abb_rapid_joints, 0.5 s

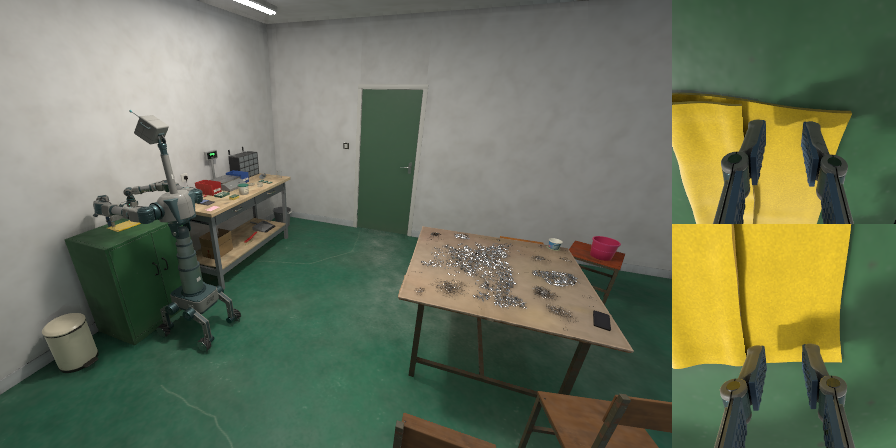R joints 101 14 -105 57 -77 83 -47, 633 -98 945, 0 1 -100, 100 -3 0, 30. L joints 99 14 -102 55 102 -84 -52, 637 109 941, -2 -2 -100, 100 -1 -2, 30. Torso joints 334. Base. Camera -1896 1628 1958, 33 -86 -39, -93 -36 1
T_ROB_R: MoveAbsJ [100.5,13.8,-104.8,56.7,-76.5,82.8,-46.9], vmax, fine, tool0;
T_ROB_R: g_MoveTo 29.8;
T_ROB_L: MoveAbsJ [98.6,14.4,-102.0,54.6,101.8,-84.4,-51.8], vmax, fine, tool0;
T_ROB_L: g_MoveTo 29.6;
Set_torso [334.0];
Set_base [0.0,0.0,0.0];

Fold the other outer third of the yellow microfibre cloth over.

T_ROB_R: MoveAbsJ [99.4,7.3,-104.0,41.1,-76.1,85.5,-55.5], vmax, fine, tool0;
T_ROB_L: MoveAbsJ [97.4,6.8,-100.7,37.4,101.6,-86.9,-60.9], vmax, fine, tool0;
Set_base [0.1,0.0,0.0];
